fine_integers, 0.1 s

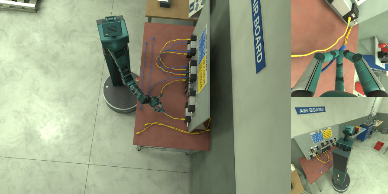R 521 274 116, 62 51 -60, 78 -48 40, 0, tips 0 -10 153, 5 3 152, -9 5 154. Base. Camera 973 -48 2122, -29 10 -95, 25 97 3
52059,27405,11580,-22506,-15651,-13730,44,0,-985,15342,469,271,15215,-892,515,15370,0,0,0

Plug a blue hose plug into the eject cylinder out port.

51391,29950,11171,-21156,-16717,-13409,0,0,-191,14960,-206,-57,14827,96,-121,14800,14,0,3
